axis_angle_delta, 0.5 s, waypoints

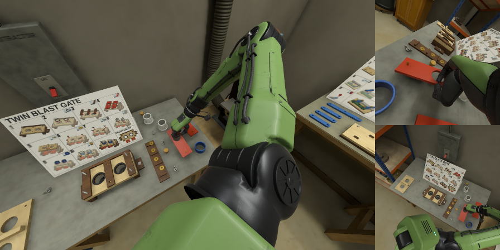R 379 -313 47, 2 5 -100, 36 93 5, 0, tips 17 36 106, 19 54 108, 7 45 63, -10 43 56. Base. Head -49 52. Camera 100 -58 616, 41 -47 -78, -75 -66 0

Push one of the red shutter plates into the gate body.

position: 0.2 0.1 6.2; rotation: 0.89 0.26 0.37 0.7; thumb: 0.2 0.8 -0.5; index: 0.2 -0.9 -0.6; middle: 0.0 0.0 0.0; ring: 0.0 0.1 0.0
base: 0.0 0.0 0.0
